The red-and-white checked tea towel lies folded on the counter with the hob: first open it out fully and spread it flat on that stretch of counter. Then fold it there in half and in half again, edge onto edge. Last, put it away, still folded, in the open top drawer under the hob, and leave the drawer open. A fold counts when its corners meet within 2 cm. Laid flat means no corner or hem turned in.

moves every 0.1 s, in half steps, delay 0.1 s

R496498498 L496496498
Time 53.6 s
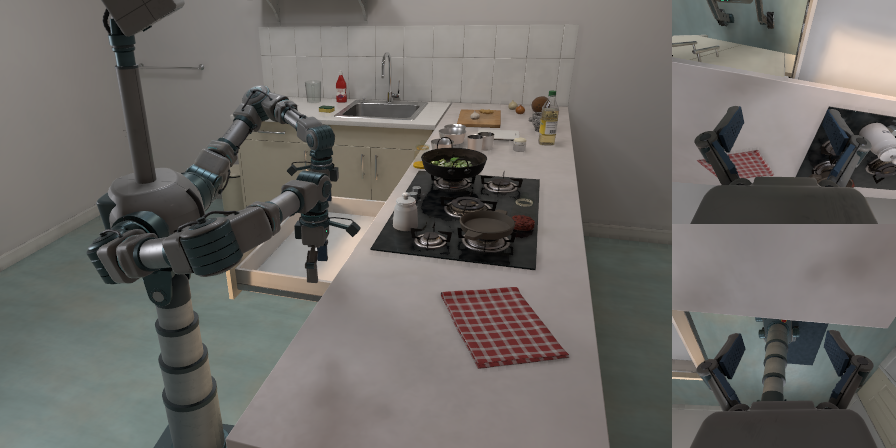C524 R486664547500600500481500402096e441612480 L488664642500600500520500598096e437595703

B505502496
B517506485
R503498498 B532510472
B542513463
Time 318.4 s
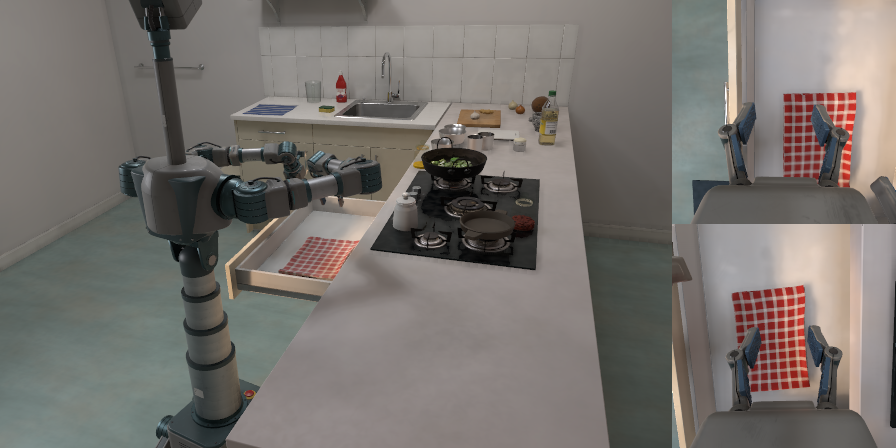C524 R492698737516587547594500467060e519639641 L461700772515588544594500467070e373653744

done
